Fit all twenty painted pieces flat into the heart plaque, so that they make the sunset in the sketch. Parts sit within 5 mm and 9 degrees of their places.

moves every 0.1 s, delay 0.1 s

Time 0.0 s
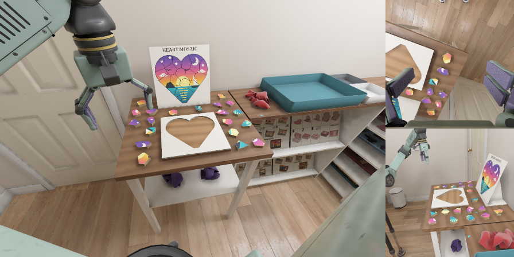C541 R462556324500600500415500448120e418538258 E469541

hold
R498501501502500501500
R494502504504500503500
R488504508508500505500
R481507512514500508500
R477509514517500510500
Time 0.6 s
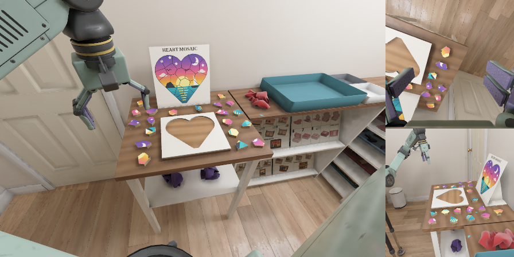C541 R458558326495599509415500448120e417539256 E469541

R476509515518500511500
R480507513515500509500
R487505509510500506500
R493503505506500503500
hold
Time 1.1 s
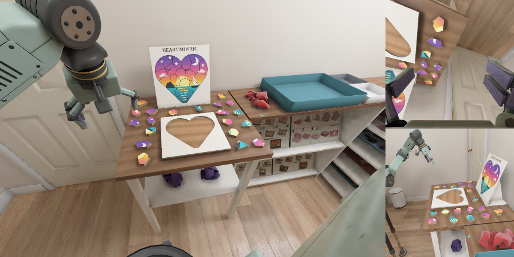C541 R448562333479592534415500448120e413546248 E469541

hold
hold
B503498495
B512494482
B524489466
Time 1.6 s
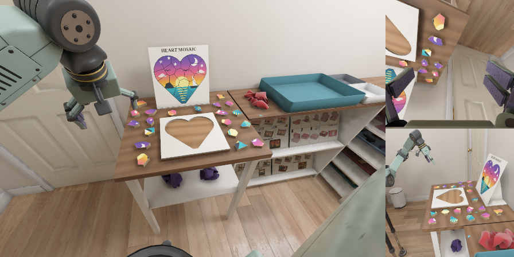C541 R448561333479591535415501448120e412547246 E469541

B534483451
B541479441
B544477436
R500500500500500501500 B543477437
R500500500 B538480445
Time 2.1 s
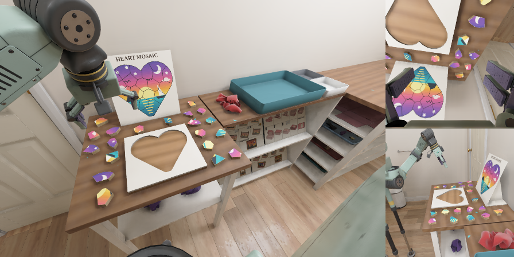C541 R448562333479591535415501448120e412547241 E469541

B530485457
B519491472
hold
hold
hold
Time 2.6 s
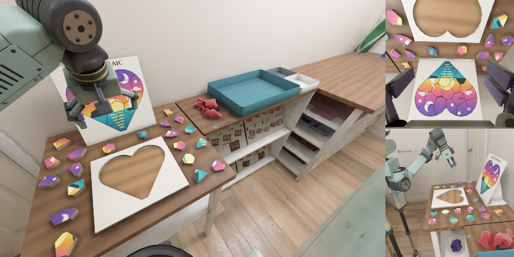C541 R448561333478591535415500448120e412546247 E469541

hold
hold
hold
hold
E509501
E532506
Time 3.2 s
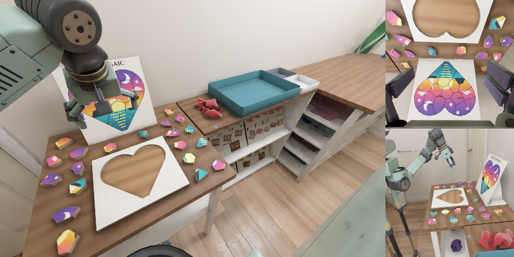C541 R448561333479591535415500448120e412547247 E469541

E563511
E585515
E588515
E569512
hold
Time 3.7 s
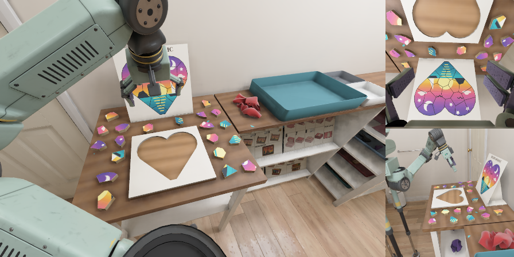C544 R483560346490591540403500476120e423545275 E487544

hold
hold
hold
hold
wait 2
R504510508497500500460
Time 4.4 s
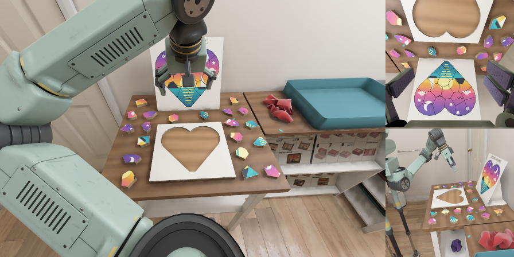C545 R499560348496591541400500490120e430545286 E495546

R510523518493501499460
R520543535487501499460
R528561548482501499460
R532574554480502499460e536520552
R531579553481502498460e541520549
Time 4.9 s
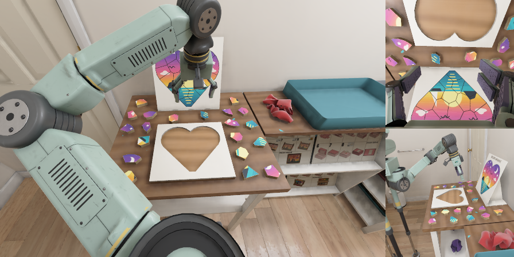C545 R507577362498597523400500491098e438549301 E495546

R523562540486501499460
R514539524492501499461
R506518511
R501505503
hold
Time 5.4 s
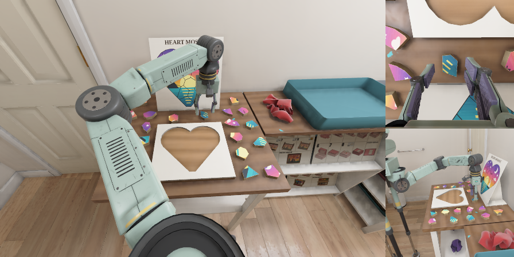C546 R517605380500600499400500494052e453559319 E495546

hold
R500505501500501500500
R499510502500502500500
R500512501
R500511500
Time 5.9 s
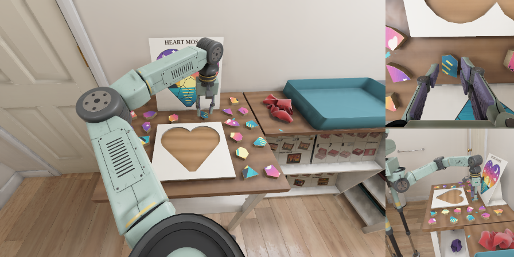C545 R517607381500600500400500495041e453560319 E495546

R500507500
hold
hold
R500500500500500500487
hold
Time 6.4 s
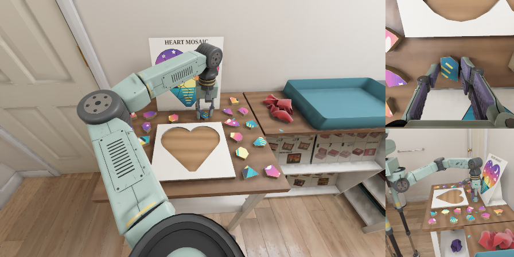C545 R517610381500600500400500496041e452561319 E495546

hold
hold
hold
hold
R500500500500500500496
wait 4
R500490500
R500481499
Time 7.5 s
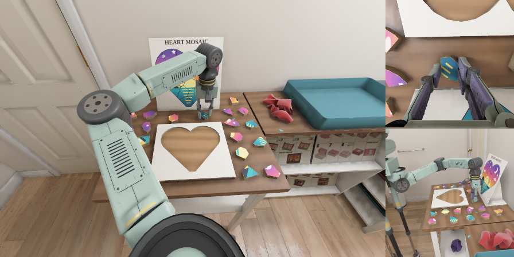C545 R517610381500600500400500496031e452561319 E495546

R499476493500498500500
R497478486500495500500
R493482473500491500500
R490487459499487500500
R488493448499483500500
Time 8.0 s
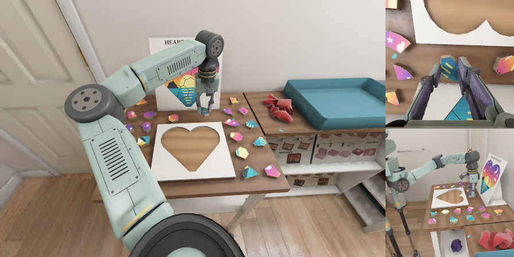C546 R516600374500600501401500488031e449556315 E495546

R487498441499481500500
R486500438499480500500
R486500439499480500500
R486500439498480500500
R487500441498481500500
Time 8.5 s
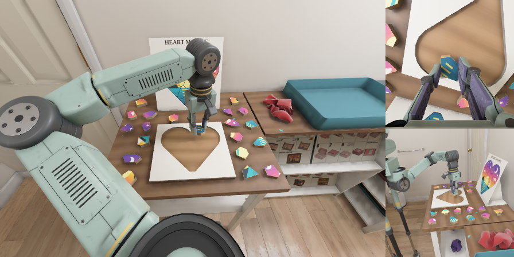C545 R509598343500600502411501455031e433551296 E495546

R488500446499483499500
R490501453499485499500
R493505466498489500500
R496509480498493500500
R498510491
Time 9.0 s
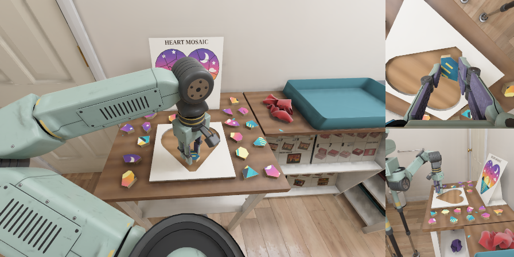C545 R503599317500600501428501431031e423549276 E495546

R499509497
R500505500e500499499
hold
hold
hold
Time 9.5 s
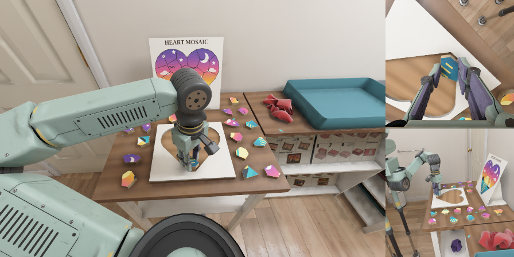C545 R503602314500600500430500429031e422550274 E495546

R500501500
R500503501500501500500
R500504501
R501505500
R501508500
